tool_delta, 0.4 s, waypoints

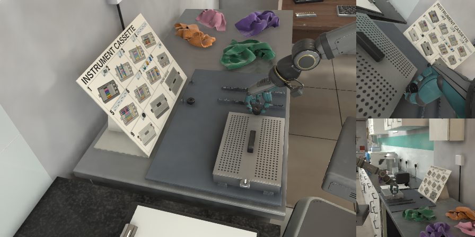R 177 579 657, 0 100 0, -95 0 30, 13, tips 13 21 104, 13 54 105, 5 38 53. Base. Camera 642, -7 67 74, 99 11 0

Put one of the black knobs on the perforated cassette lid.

R500500500500500500506t491497500i508503500m500500503 B500500500
